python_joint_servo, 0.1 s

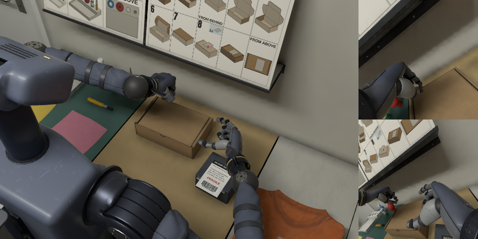R joints 4 48 -23 106 112 -16 4, 521 -164 172, 19 94 -30, 98 -14 16, 57, tips 15 -3 124, 15 95 125, 6 44 74, -10 40 66, -21 39 59. L joints 77 25 -96 101 24 -72 92, 601 27 156, 24 -6 -97, -97 0 -24, 0, tips 15 -38 124, 17 -52 126, 6 -44 74, -10 -40 66, -21 -39 60. Torso joints 748. Base. Camera -189 -482 1135, 56 34 -76, 50 -87 -2
right.servo_j([0.065, 0.841, -0.400, 1.855, 1.954, -0.276, 0.071])
right.gripper.move(0.057)
right.move_thumb(0.015, -0.003, 0.124)
right.move_index(0.015, 0.095, 0.125)
right.move_middle(0.006, 0.044, 0.074)
right.move_ring(-0.010, 0.040, 0.066)
right.move_little(-0.021, 0.039, 0.059)
left.servo_j([1.336, 0.439, -1.682, 1.759, 0.417, -1.251, 1.603])
left.gripper.move(0.000)
left.move_thumb(0.015, -0.038, 0.124)
left.move_index(0.017, -0.052, 0.126)
left.move_middle(0.006, -0.044, 0.074)
left.move_ring(-0.010, -0.040, 0.066)
left.move_little(-0.021, -0.039, 0.060)
torso.move(0.748)
base.move(0.000, 0.000, 0.000)

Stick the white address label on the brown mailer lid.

right.servo_j([0.009, 0.896, -0.406, 1.926, 1.897, -0.166, 0.079])
right.gripper.move(0.051)
right.move_thumb(0.015, 0.002, 0.125)
right.move_index(0.015, 0.090, 0.126)
right.move_ring(-0.010, 0.041, 0.066)
left.servo_j([1.335, 0.439, -1.682, 1.760, 0.416, -1.253, 1.604])
left.move_thumb(0.015, -0.041, 0.124)
left.move_index(0.016, -0.050, 0.126)
left.move_ring(-0.010, -0.040, 0.067)
left.move_little(-0.021, -0.038, 0.059)
